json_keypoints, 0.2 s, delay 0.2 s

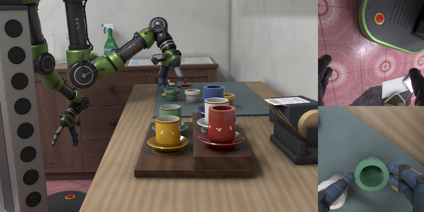R 368 -393 838, 0 0 -100, 4 100 0, 52, tips 0 -35 145, 12 34 146, -12 34 146. L 218 279 484, -28 -11 -95, -93 -23 30, 126, tips 0 75 145, 12 -74 147, -12 -74 147. Base. Camera -596 -1468 1114, 62 75 -23, 76 -65 -3
{"right": {"points": [367.9, -393.7, 958.0, 366.6, -429.2, 837.8, 369.4, -357.3, 838.1], "thumb": [0.0, -34.9, 145.0], "index": [11.5, 33.9, 146.4], "middle": [-11.5, 34.3, 146.4]}, "left": {"points": [251.6, 291.6, 598.7, 150.2, 261.9, 506.1, 285.3, 295.9, 462.4], "thumb": [0.0, 75.2, 145.4], "index": [11.5, -74.1, 146.5], "middle": [-11.5, -74.1, 146.5]}, "base": [0.0, 0.0, 0.000]}

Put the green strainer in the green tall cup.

{"right": {"points": [361.3, -400.1, 969.4, 359.7, -427.2, 849.3, 362.9, -372.0, 849.5], "thumb": [0.0, -21.3, 141.9], "index": [11.5, 22.7, 144.4], "middle": [-11.5, 22.2, 144.4]}, "left": {"points": [251.5, 291.4, 598.8, 150.1, 261.7, 506.2, 285.3, 295.8, 462.5]}, "base": [-0.1, -0.1, 0.000]}
